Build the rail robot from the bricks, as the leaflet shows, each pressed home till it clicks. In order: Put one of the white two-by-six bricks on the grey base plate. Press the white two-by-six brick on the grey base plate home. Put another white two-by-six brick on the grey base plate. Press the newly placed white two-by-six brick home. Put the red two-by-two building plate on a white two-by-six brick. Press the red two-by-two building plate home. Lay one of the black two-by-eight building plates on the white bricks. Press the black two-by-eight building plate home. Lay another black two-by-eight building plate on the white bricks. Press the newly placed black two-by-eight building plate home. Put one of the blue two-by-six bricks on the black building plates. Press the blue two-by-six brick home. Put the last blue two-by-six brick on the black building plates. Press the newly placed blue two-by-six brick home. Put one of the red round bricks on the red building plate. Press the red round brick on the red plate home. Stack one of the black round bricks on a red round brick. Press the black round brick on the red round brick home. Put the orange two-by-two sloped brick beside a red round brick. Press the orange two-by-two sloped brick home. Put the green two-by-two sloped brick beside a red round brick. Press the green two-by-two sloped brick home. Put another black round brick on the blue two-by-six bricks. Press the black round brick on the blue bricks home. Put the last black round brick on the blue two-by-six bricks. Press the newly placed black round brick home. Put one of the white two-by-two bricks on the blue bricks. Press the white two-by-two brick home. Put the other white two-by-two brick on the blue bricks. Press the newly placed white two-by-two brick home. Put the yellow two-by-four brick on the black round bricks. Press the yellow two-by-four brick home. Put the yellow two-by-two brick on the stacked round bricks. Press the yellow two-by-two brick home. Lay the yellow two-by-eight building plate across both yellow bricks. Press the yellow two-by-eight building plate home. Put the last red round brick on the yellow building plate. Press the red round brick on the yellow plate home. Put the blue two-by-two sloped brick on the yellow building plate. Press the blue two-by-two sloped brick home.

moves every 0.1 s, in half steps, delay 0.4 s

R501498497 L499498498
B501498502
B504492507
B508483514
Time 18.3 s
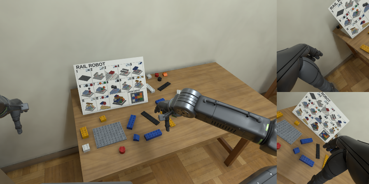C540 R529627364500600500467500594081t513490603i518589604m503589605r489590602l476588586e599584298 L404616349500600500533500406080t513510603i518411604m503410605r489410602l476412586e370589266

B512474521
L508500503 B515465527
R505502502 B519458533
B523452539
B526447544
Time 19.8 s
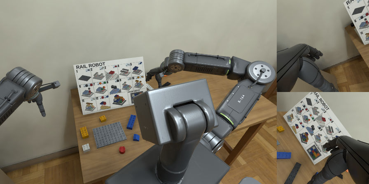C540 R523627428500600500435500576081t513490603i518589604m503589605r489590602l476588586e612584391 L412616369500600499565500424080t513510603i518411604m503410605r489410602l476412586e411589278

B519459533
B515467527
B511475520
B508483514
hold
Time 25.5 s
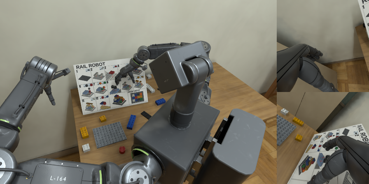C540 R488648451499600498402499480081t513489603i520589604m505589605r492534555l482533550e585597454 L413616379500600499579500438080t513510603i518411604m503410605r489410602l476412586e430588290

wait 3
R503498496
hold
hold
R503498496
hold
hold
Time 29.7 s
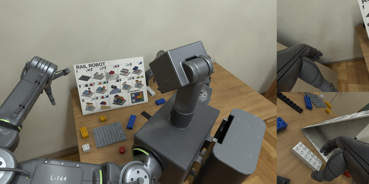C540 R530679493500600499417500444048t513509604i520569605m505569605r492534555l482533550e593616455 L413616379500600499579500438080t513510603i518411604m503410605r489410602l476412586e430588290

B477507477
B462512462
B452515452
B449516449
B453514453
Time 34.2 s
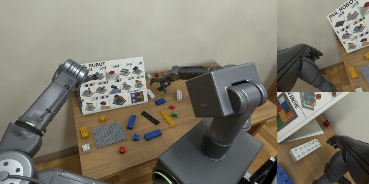C540 R538681479499600501437499578081t512478596i518603595m503606593r489606592l475601574e615613425 L441616379500600499565500424080t513510603i518411604m503410605r489410602l476412586e440589289

R491498500t500499499i500501500m500499501
Ri500502499
R501498497502500499500
hold
Rt500499500
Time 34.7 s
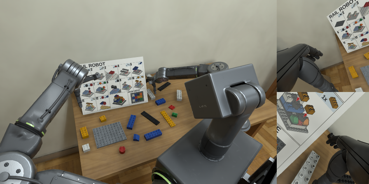C540 R529681482498600502460497592081t513479596i518602596m504605594r489606592l475601574e604613428 L441616379500600499565500424080t513510603i518411604m503410605r489410602l476412586e440589288

R500502496
R501514488
R499526480
R501538479500502500500
R501542484
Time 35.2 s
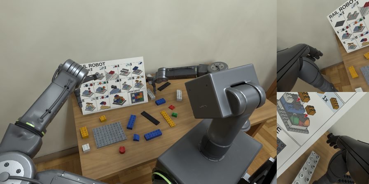C540 R529681482499600503460497592081t512475594i518605595m504605596r489606592l475601574e604613428 L441616379500600499565500424080t513510603i518411604m503410605r489410602l476412586e440589288

R502544490
R502538495t500503502i500495503m500496503r500496503l501499502
R501526497t500505503i500494504m500495503r500495504l501497503
R499514498i500494504m500495504r500495504l501497504
Ri500495503m500495503r500494504l501495505
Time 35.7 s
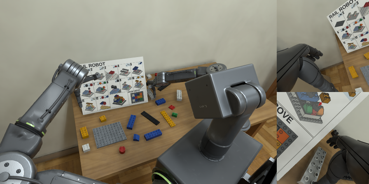C540 R529689479499600503461497592081t512474594i518605595m504605596r489606592l475601574e603616428 L441616379500600499565500424080t513510603i518411604m503410605r489410602l476412586e440589288

Rt500501501i500495503m500495503r500494504l500495504
Rt500501501i500495503m500495503r500494504
Rt500502502i500496503m500495503r500494503l500496503
Rt500504502i500496503m500495503r500493503l500495503
R501496497t500504502i500496502m500495502r500493502l500495503
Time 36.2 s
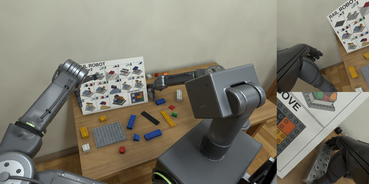C540 R529693479499600503461497592081t512480597i518596600m504598601r489597598l477595580e603618428 L441616379500600499565500424080t513510603i518411604m503410605r489410602l476412586e440589288

R500490496t501500500i500498500m500495502l500496503
R500482496t500498499m500495501r500495500
R498472496r500496500
R498462496m500495500r500496500l500497502e502480499
R500456496t500505502i500498501m500499500r500498500l500496502e502474499
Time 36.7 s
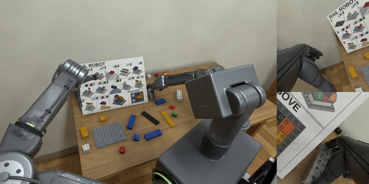C540 R529692479499600503461496592081t513482599i518594602m504590605r489588602l476588585e603617428 L441616379500600500565500424080t513510603i518411604m503410605r489410602l476412586e440589288

R502454495t500509503i500496501m500499500e504474498
R503460496t500513505i500494502m500498501e508486498
R502468499t500511504i500492503m500494501e502490499
Re500496500
Rt499508502m500492501
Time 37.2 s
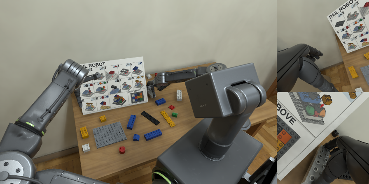C540 R529685478499600503461497592081t513483600i518590604m504588605r489583602l476584588e604613428 L441616379500600500565500424080t513510603i518411604m503410605r489410602l476412586e440588288

R501496497
hold
hold
R504496494
R523490479499500503500
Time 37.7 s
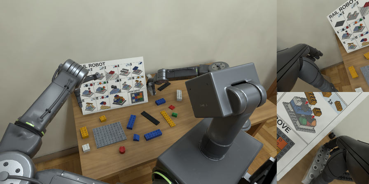C540 R529681478499600503461497592081t513485601i518591604m503589605r489583602l476583588e605612428 L441616379500600500565500424080t513510603i518411604m503410605r489410602l476412586e440588288

R545482457500500504500
R569476423501500506500
R569476392500502509500
R527480372500502509500t498506501i499490503e562502476
R472488369499502507500e502494499
R421492374498500505500e442488523
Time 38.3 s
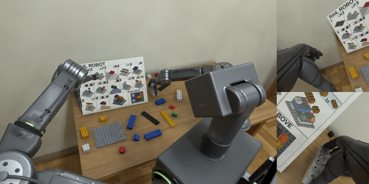C540 R535679472497600503461496592081t513485601i518591604m503589605r489583602l476583588e614612425 L441616379500600499565500424080t513510603i518411604m503410605r489410602l476412586e440588288

R391498380498500505500e396488534
R376502388498500505500e368492535
R372508392500500504500e352498530
R371508395501500506500e346502519
R372508392501500506500e332484504
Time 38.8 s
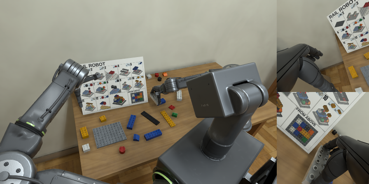C540 R529676447491600504462493592081t513484600i517589604m503588605r489583602l476583588e615612425 L441616379500600499565500424080t513510603i518411604m503410605r489410602l476412586e440588289

R373510394499500507500e327466486
R374510396e322456467
R373512398501500506500e331480453
R370510398501500506500
R369510396501500506500
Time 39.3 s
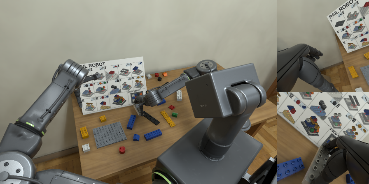C540 R502678425488599504463492593081t513484600i517589604m503588605r489583602l476583588e582609428 L441616379500600499565500424080t513510603i518411604m503410605r489410602l476412586e440588288

R369510396499500507500e367534428
R375510399e376538419
R385512406501500506500e393538417
R417522428501500506500e426548437
R449530452e457558459
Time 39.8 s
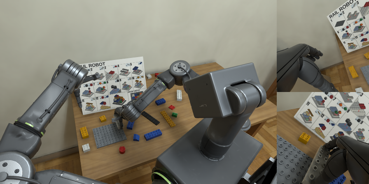C540 R474681404485599504464490593081t513484600i517589604m503588605r489583602l476583588e549609416 L441616379500600499565500424080t513510603i518411604m503410605r489410602l476412586e440588288

R479532477e486556485
R496528493
hold
hold
hold
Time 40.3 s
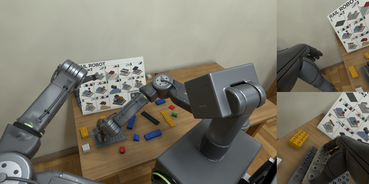C540 R457686389482598505464489593081t513484600i517589604m503588605r489583602l476583588e534619404 L441616379500600500565500424080t513510603i518411604m503410605r489410602l476412586e440589289

R503500501
hold
hold
hold
hold
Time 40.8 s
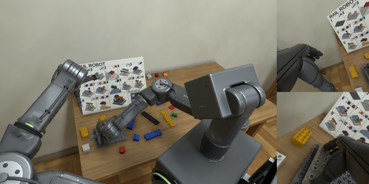C540 R457688389481598505464489593081t513484600i517589604m503588605r489583602l476583588e534622404 L441616379500600500565500424080t513510603i518411604m503410605r489410602l476412586e440589288

R504500503
hold
hold
hold
R501500502
R500502504
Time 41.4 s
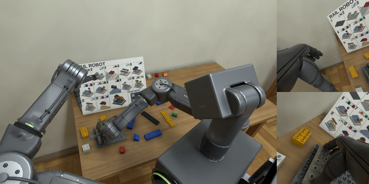C540 R457688389481598505464489593081t513484600i517589604m503588605r489583602l476583588e534622404 L441616379500600500565500424080t513510603i518411604m503410605r489410602l476412586e440589289

R501502506
hold
R503502505
R502502504499502503500
hold
hold
